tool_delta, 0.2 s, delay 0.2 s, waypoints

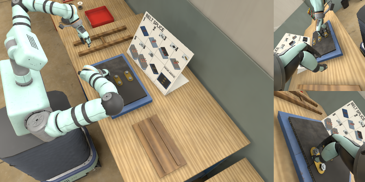R -182 979 726, 2 100 2, 59 -3 81, 16, tips 13 19 104, 13 59 105, 5 36 62. L -301 887 926, 1 100 0, -78 1 62, 17, tips 13 -19 104, 13 -60 105, 5 -37 62. Base. Camera 1887, 0 83 55, 100 0 0

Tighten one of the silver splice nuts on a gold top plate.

R501502498500500475499t500500500i500500500m500500500 L500500500500500501501t500500500i500499500m500500499 B500501500
